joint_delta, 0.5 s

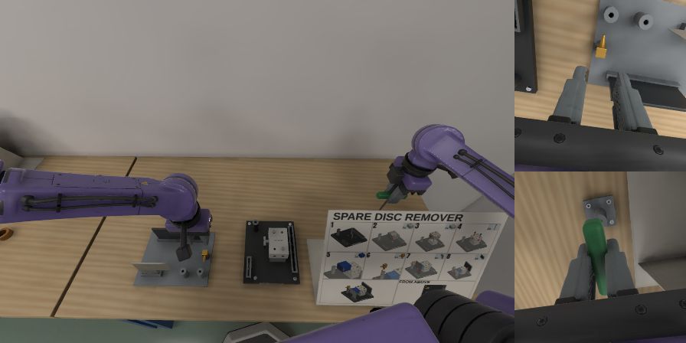R joints 123 104 58 115 -59 -115 -24, 375 -490 180, 0 -1 -100, -97 26 0, 17. L joints 120 26 51 118 -57 -66 81, 400 77 141, 0 0 -100, 26 96 0, 32. Torso joints 843. Base. Camera 126 -19 705, 63 -16 -76, -24 -97 0

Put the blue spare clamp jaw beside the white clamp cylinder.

R499502496501494507496483 B500500500
